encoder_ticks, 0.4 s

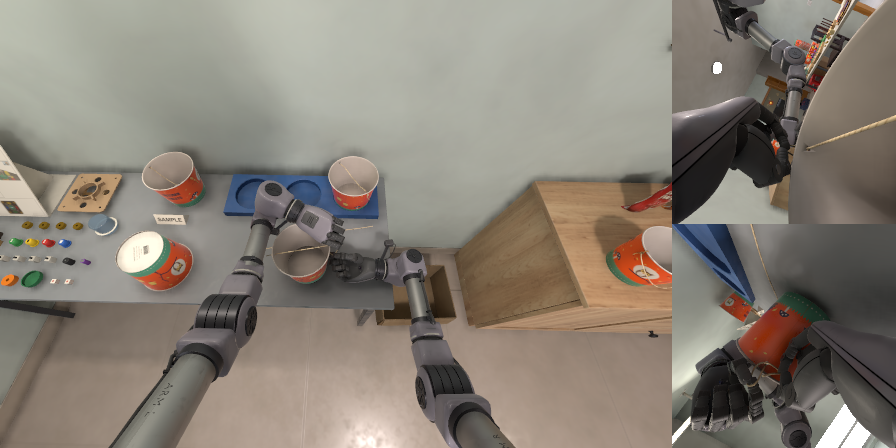R joints 16 -2 63 98 -87 79, 484 13 924, 4 70 72, 5 71 -70, 0, tips 14 41 108, 21 49 109, 5 45 65, -12 42 57, -28 40 52. L joints 41 -3 36 -114 106 39, 520 -12 945, 4 -69 -72, 70 54 -47, 0, tips 14 -41 109, 21 -49 109, 5 -44 68, -11 -41 60, -27 -39 54. Torso joints 502. Base. Head 0 62. Camera 225 1 1596, 47 0 -88, 0 -100 0
2234,2028,2770,3158,1057,2950,0,14,41,108,21,49,109,5,45,65,-12,42,57,-28,40,52,2514,2018,2459,750,3257,2490,0,14,-41,109,21,-49,109,5,-44,68,-11,-41,60,-27,-39,54,502,0,0,2048,2049,2754

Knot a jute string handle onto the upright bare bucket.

2236,2027,2767,3159,1057,2949,0,16,45,106,21,45,107,5,45,65,-11,41,58,-27,40,52,2515,2019,2459,750,3256,2490,0,16,-44,107,21,-46,108,5,-44,68,-12,-41,60,-27,-38,54,502,9,9,2032,2049,2754
